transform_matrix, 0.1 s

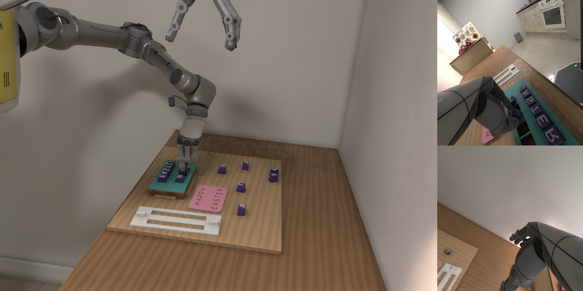R 630 6 1321, 0 0 -100, 100 0 0, 104, tips 9 -10 133, 25 112 135, 7 113 135, -11 113 131. L 505 336 910, 0 0 -100, -15 99 0, 6, tips 16 -34 134, 17 -65 136, 7 -48 68, -11 -47 60. Base. Camera 901 -885 1431, -22 92 -33, 96 27 9
right matrix: 0.000 1.000 -0.002 0.630 1.000 0.000 -0.002 0.006 -0.002 -0.002 -1.000 1.321; gripper: 0.104; thumb: 0.009 -0.010 0.133; index: 0.025 0.112 0.135; middle: 0.007 0.113 0.135; ring: -0.011 0.113 0.131
left matrix: -0.988 -0.154 -0.003 0.505 -0.154 0.988 -0.003 0.336 0.003 -0.003 -1.000 0.910; gripper: 0.006; thumb: 0.016 -0.034 0.134; index: 0.017 -0.065 0.136; middle: 0.007 -0.048 0.068; ring: -0.011 -0.047 0.060
base: 0.000 0.000 0.000

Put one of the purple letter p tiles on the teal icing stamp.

right matrix: 0.000 1.000 -0.001 0.630 1.000 0.000 -0.001 0.006 -0.001 -0.001 -1.000 1.322
left matrix: -0.988 -0.154 -0.002 0.505 -0.154 0.988 -0.003 0.335 0.003 -0.003 -1.000 0.904; gripper: 0.000; thumb: 0.018 -0.046 0.131; index: 0.019 -0.054 0.132
